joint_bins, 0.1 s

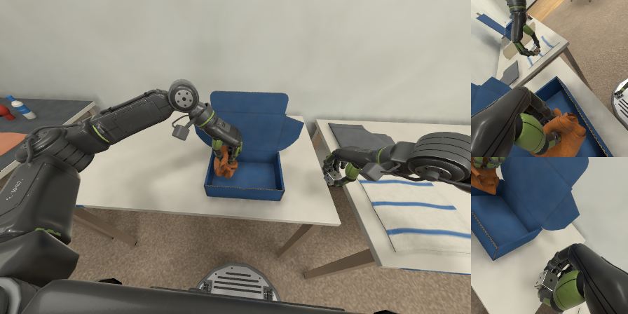R joints 123 81 -121 134 -106 56 -143, 393 -262 967, 0 1 -100, 93 37 0, 26, tips 15 27 125, 21 68 125, 4 68 125, -12 62 122, -28 64 109. L joints 80 39 -71 105 101 -72 -27, 425 55 979, 0 3 -100, 0 100 3, 11, tips 15 -26 125, 22 -53 126, 3 -51 127, -12 -48 122, -28 -49 109. Torso joints 387. Base. Head 5 48. Camera 101 2 1354, 66 6 -75, 9 -100 0

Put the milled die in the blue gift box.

128 128 128 128 128 128 128 30 128 128 128 128 128 128 128 128 128 128 128 128 128 128 128 128 128 128 128 128 128 128 0 128 128 128 128 128 128 128 128 128 128 128 128 128 128 128 128 128 123 129 128 128
